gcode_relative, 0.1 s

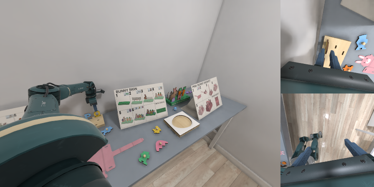R 274 -395 418, 0 0 -100, 0 -100 0, 110. L 305 723 105, 0 0 -100, -36 -93 0, 18. Base. Head 41 30. Camera 97 60 591, 65 57 -50, 66 -75 0

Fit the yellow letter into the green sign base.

T2 G91 G1 X-0.4 Y0.3 Z-7.4
